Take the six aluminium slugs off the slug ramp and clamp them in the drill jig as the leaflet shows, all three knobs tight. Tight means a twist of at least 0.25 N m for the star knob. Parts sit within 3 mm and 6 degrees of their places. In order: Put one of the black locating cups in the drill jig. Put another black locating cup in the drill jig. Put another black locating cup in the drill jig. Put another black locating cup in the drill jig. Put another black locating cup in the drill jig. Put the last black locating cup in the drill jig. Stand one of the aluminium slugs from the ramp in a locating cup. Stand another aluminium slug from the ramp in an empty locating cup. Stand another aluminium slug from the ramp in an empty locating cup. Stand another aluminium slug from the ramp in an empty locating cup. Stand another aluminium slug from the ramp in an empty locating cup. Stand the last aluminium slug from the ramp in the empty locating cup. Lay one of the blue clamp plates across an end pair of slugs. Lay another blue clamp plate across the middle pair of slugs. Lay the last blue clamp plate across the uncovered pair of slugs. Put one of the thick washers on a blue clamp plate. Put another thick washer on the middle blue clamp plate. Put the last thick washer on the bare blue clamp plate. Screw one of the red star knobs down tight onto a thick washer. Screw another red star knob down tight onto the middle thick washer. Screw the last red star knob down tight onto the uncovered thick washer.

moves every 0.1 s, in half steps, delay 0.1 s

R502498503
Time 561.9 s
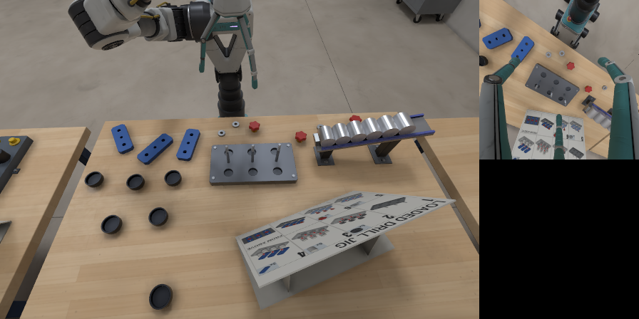C557 R495596390500600500600500506175t500404700i583548700m417548700e416563391

R502500503
hold
Re496500500
Re492496502
Re490492503
R503500501e489490504
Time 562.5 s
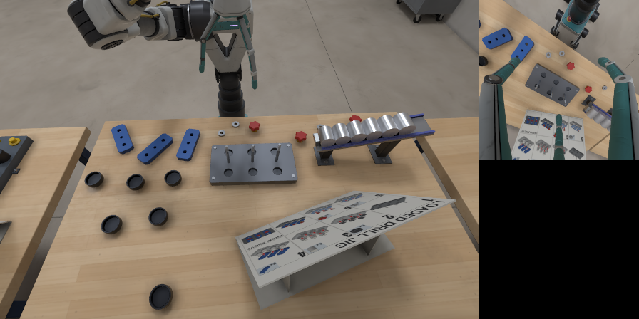C557 R495596391500600500600500506175t500404700i583548700m417548700e416562391

R503500501e489488504
Re487486505
Re488482507
Re486480508
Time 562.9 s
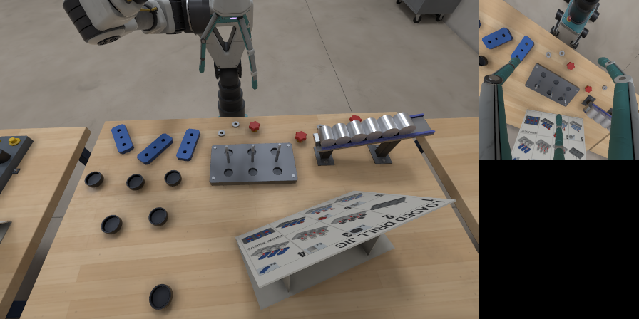C557 R495596390500600500600500506175t500404700i583548700m417548700e414560392

Re488480507
Re486476508
Re485476506
R502500503e485474506
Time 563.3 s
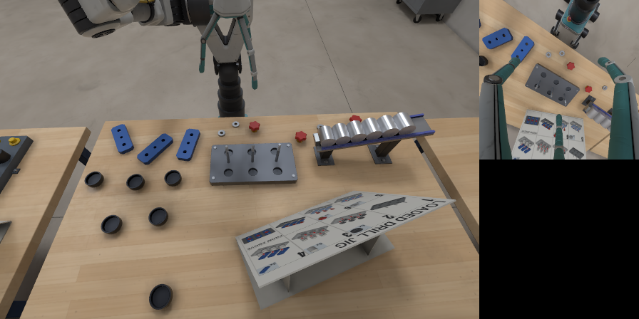C557 R495596390500600500600500506175t500404700i583548700m417548700e413556393

Re485474506
Re485472506
Re485470506
Re487470505
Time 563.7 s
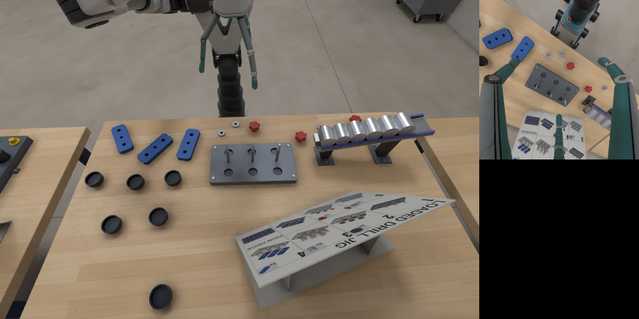C557 R495596390500600500600500506175t500404700i583548700m417548700e411551394

Re487470505
Re487470505
Re489474504
Re490476503
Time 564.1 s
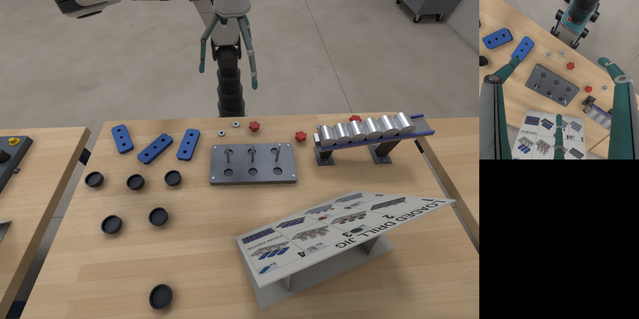C557 R495596390500600500600500506175t500404700i583548700m417548700e409546395

Re491478501
R504496502e489476502
R502496503e489474502
Re489476502
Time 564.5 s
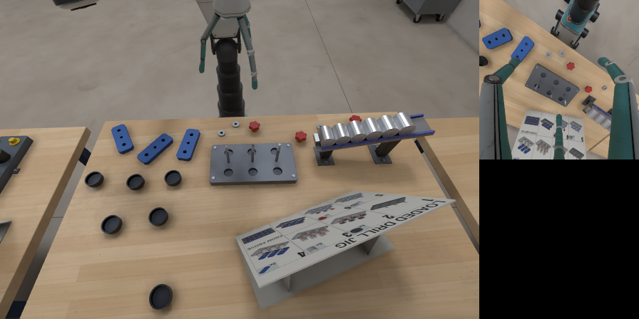C557 R495596390500600500600500506175t500404700i583548700m417548700e409542395

Re494480501
Re494484501
R502496503e494488501
Re494490501
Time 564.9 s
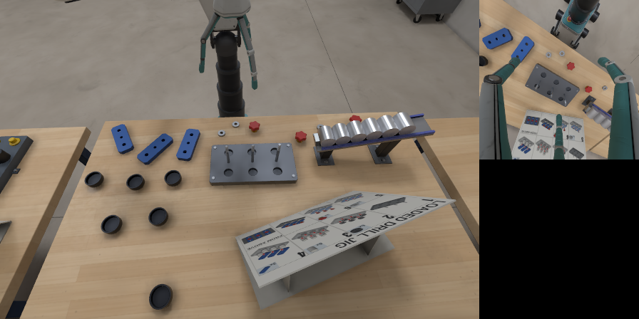C557 R495596390500600500600500506175t500404700i583548700m417548700e408539395

hold
Re496496500
hold
hold
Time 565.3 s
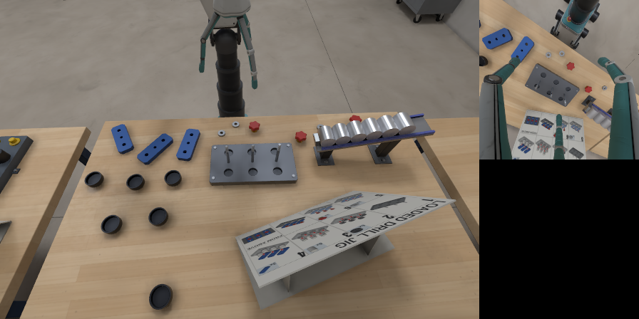C557 R495596391500600500600500506175t500404700i583548700m417548700e408538395

hold
hold
R471512489t500501500i499500500m501500500
R435526475t500507500i494497500m506497500
R392542461t500512500i490494500m510494500
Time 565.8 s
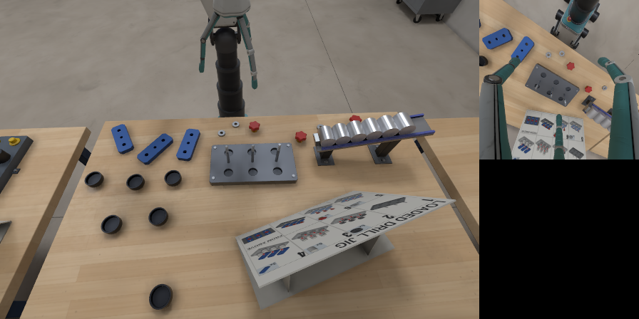C557 R494597390500600500600500506175t500405700i582548700m418548700e404539396

R365550451t500511500i490494500m510494500
R352556445t500511500i491494500m509494500
R352560440t500511500i491494500m509494500
R352562440t500511500i491495500m509495500
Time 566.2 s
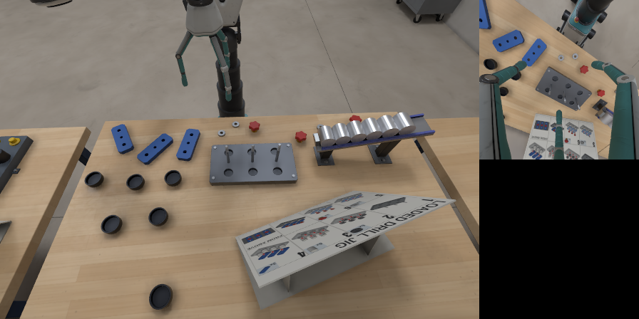C557 R473605381500600500600500506145t500422700i568539700m432539700e385545403

R349564439t500511500i490495500m510495500
R348566440t500511500i490495500m510495500
R347566443t500511500i490495500m510495500
R344566442t500503500i496498500m504498500
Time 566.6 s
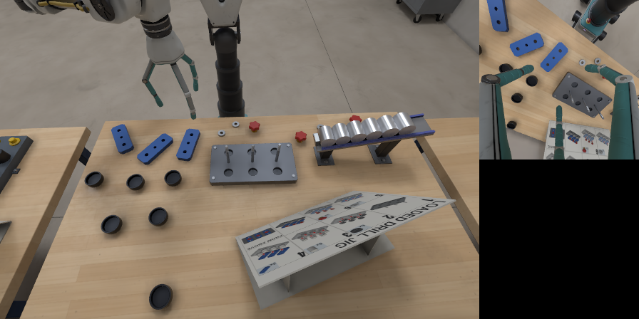C557 R450615371501600501600499506115t500437700i555532700m445532700e370551414

R341566442t500513499i484490499m516490499
R343566436t500502500i497498500m502498500e443522561
R344566433t500509499i489493499m511493499e454518552
R343566436t500496500i506503500m494503500e463518544
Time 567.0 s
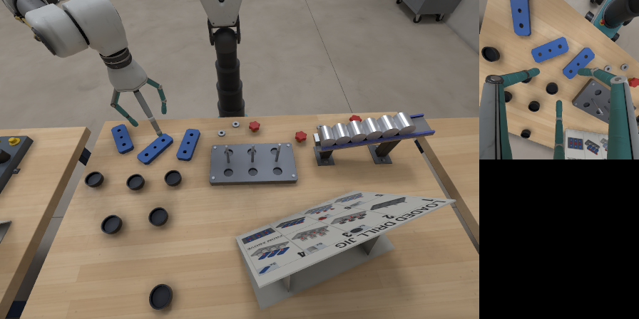C557 R425626361501600501600499506093t500446700i545526700m454526700e360555423

R340566440m495503500e469518539
R340564440
R343564441
R349566439
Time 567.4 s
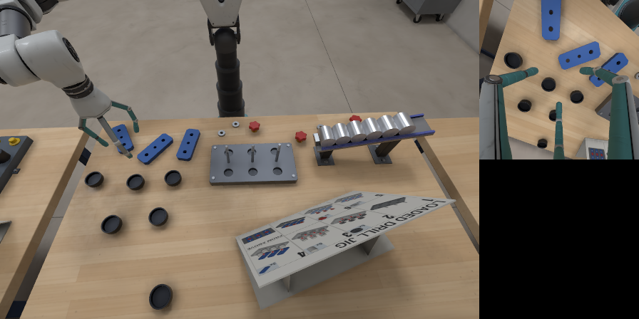C557 R400637351501600501600499506101t500443699i549528699m451528700e356558428

R357568440
R370568448
R391566459
R421562472
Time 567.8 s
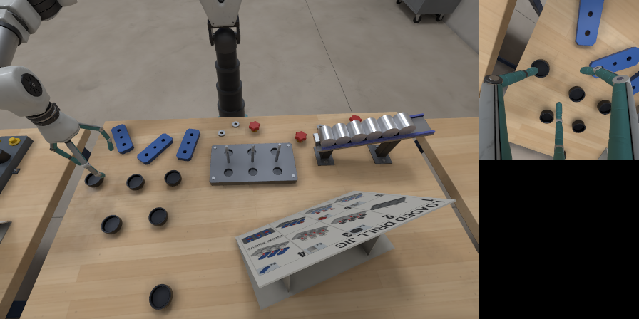C557 R378648341501600501600499506101t500443699i550528699m451528700e358562426

R449554483
R474536492
R492520498
hold
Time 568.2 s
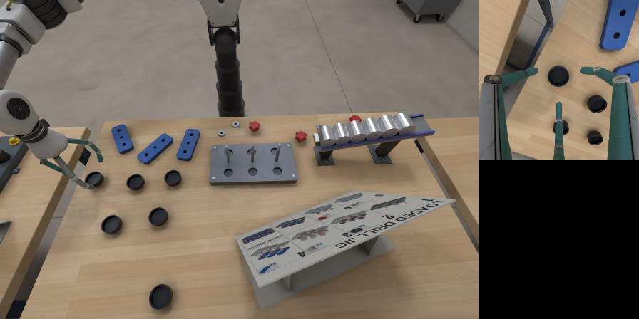C557 R369656337500600501600499506101t500443699i550528699m451528700e359566425

hold
hold
R502496503
hold
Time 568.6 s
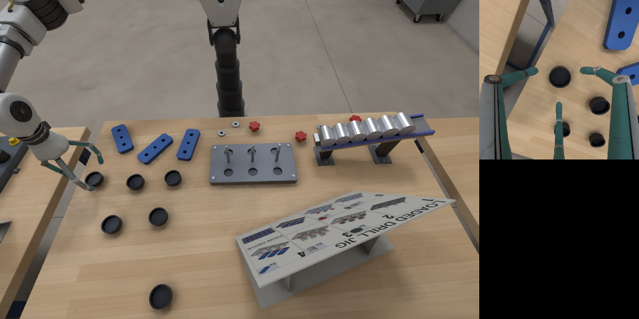C557 R369657337500600500600500506101t500443699i550528699m451528700e359566425

hold
R502494503
R503492505
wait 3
R504500502t500501500i499500500m501500500
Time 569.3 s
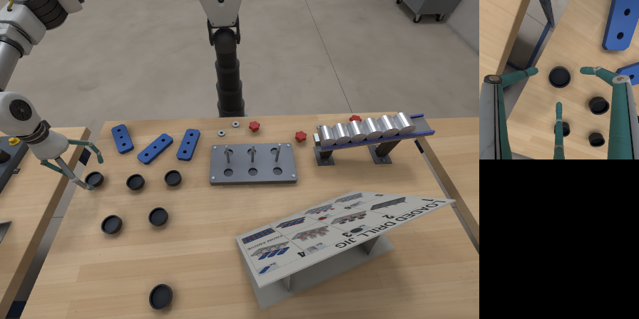C557 R369657338500600500600500506101t500443699i550528699m451528700e359565425

R505518504t500506500i494497500m505497500
R503538505t500512500i490494500m510494500
R503548505t500512500i490494500m510494500
R502546503t500512500i490494500m510494500
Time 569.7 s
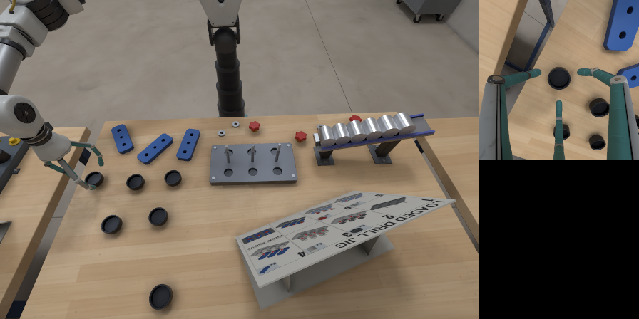C557 R369661338500600500600500506079t500455699i540523699m460523700e360567425

R503530501498502501500t500512500i490494500m510494500
Rt500511500i490494500m510494500
R503504501t500504499i495497499m505497499
Rt500512497i484491496m516491496
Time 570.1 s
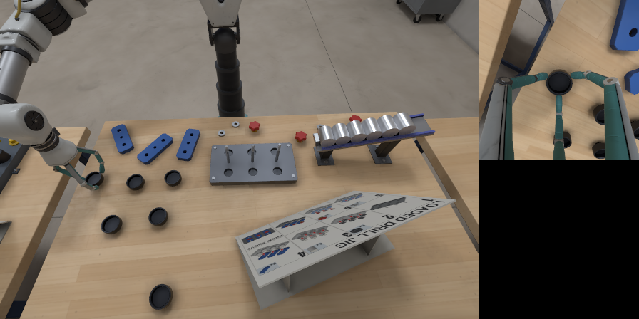C557 R369665338500600500600500505055t500467699i530517699m471516699e360569425

R502498503500498500500t500521494i474485492m525486492
R502496503t500524494i470483491m528484491
R502484503t500522495i472483491m526485492
R503470505t500520495i474484491m525486492
R502452503t500518495i475484492m524487492
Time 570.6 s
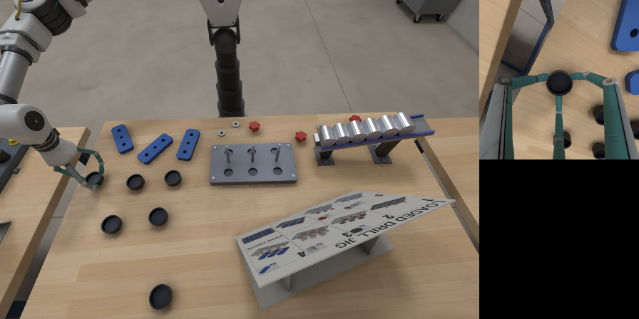C557 R369665338500600500600500506050t500469698i528517699m473515699e360569425

R501434502t500517496i477485493m522487493
R501414502m522488493
R503402501t500516496i478486493m521488493
R504420502
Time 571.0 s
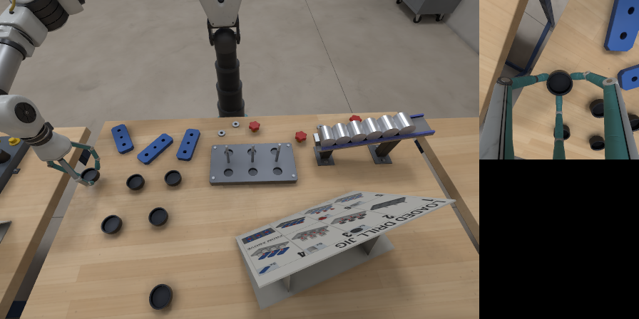C557 R369656338500600500600500506050t500469698i528517699m473515699e358564426

R504448502m521488494
Rt500516497
hold
hold
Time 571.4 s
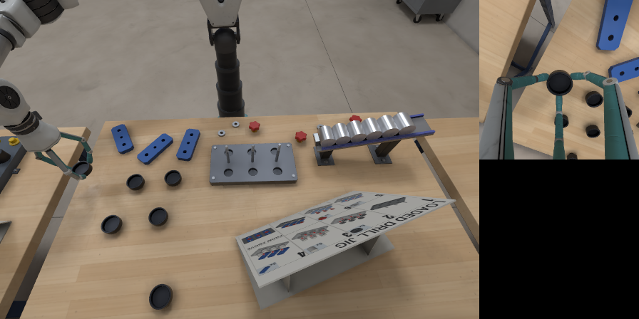C557 R369648338500600500600500506050t500469698i528517699m473515699e358562426

hold
Rt500515496i480486494m519490494 B503499505
B510495519
Rt500515497 B520490537
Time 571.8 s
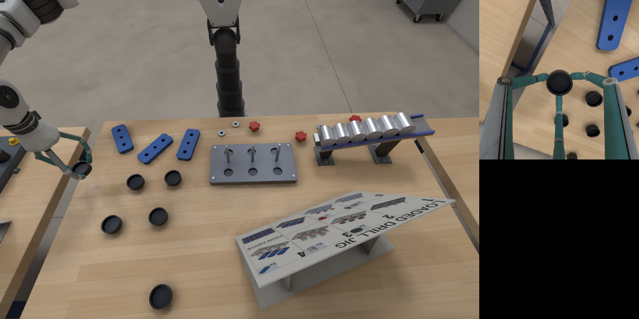C557 R371647336500600500600500507050t500469698i528516699m474515698e359562422

Ri479487494 B529486552
B533485559
B530486555
B523489543
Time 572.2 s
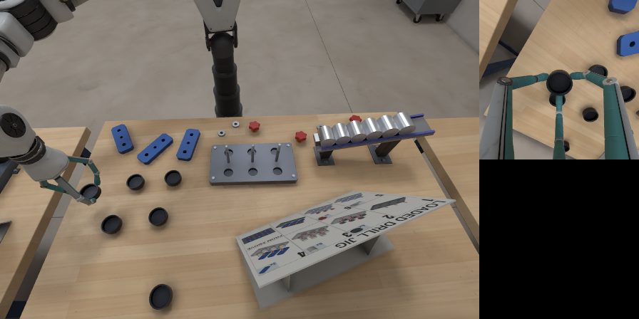C557 R390648309500600500598500521050t500469699i529516699m474515698e367562392

B513494524
hold
Rt500514497i480488494m518489495
hold
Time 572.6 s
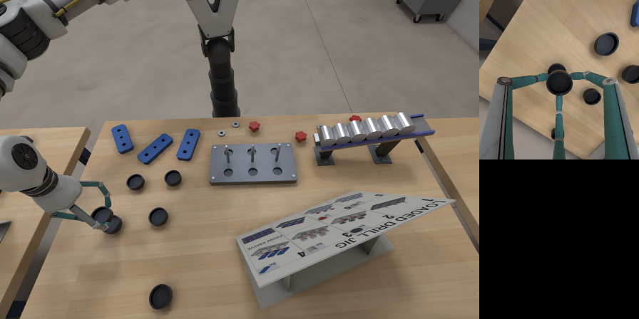C557 R400648299500600500596500527050t500469699i529516699m474515698e369562384

hold
hold
hold
hold
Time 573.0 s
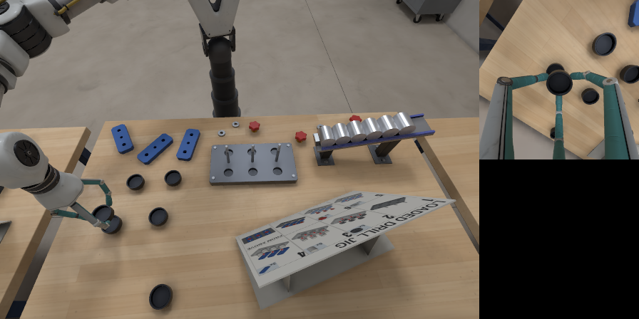C557 R400648300500600500596500527050t500469699i528516699m473515698e370562384

hold
hold
R539492515500496500500
R575488526500492500500
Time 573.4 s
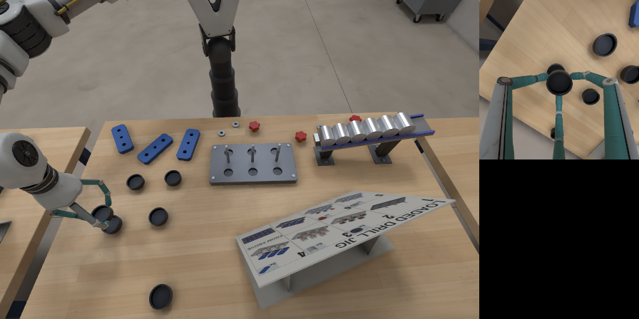C557 R400648300500600500596500527050t500469699i528516699m473515698e369562384

R618480540500484500500
R641476548500480500500
R655474556500474500500
R662476561500470500500
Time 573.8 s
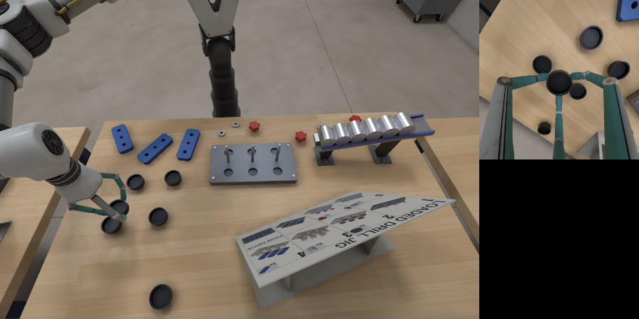C557 R416646305500600500594500534050t500469699i528516699m473515698e372562382

R663476563500468500500
R663474563500466500500
R663472558500464500500i481487495m519490495e564492458
R665472557502462499500
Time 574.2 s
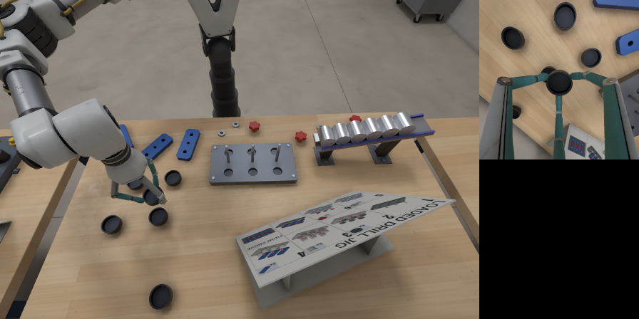C557 R441643315499600499587501550050t500469699i528516699m473515699e380562377

R664474555502462499500
R663476554502462499500
R665478557500462500500i480488494m517489495
R669478560499462498500
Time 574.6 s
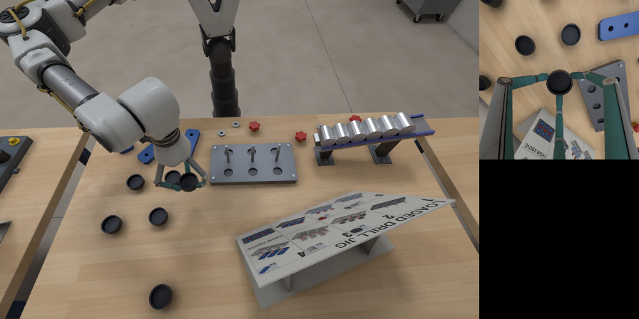C557 R467639323500600500575500567050t500469699i529516699m474516699e394561370

R670480561499462498500
R670482559499464498500
R668492558500466500500
R667504556500470500500
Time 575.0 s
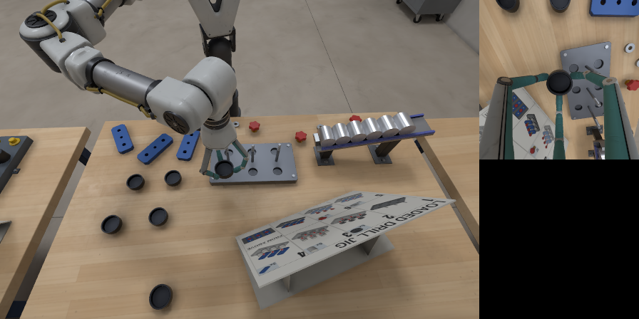C557 R493637332500600500560500580050t500469699i529516699m474515699e413561364

R663520554500474500500
R655534549499478498500
R631548539499484498500
R602558533
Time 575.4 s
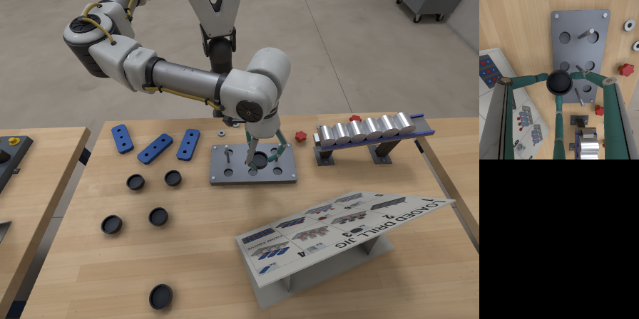C557 R518640340500600500548500588050t500469699i529516699m474515699e434564363

R566564522
R539564515
R517558509
R508548507
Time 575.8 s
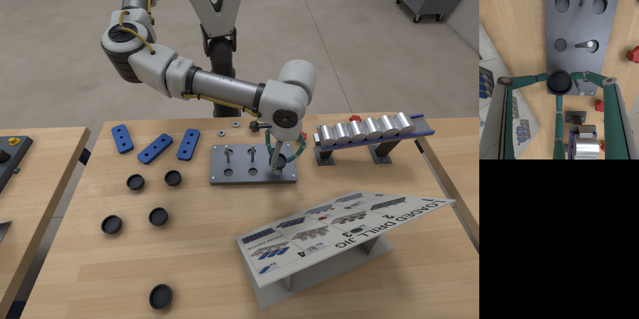C557 R528651344500600500545500589050t500469699i529516699m474515699e442569365

R503532505
hold
hold
hold
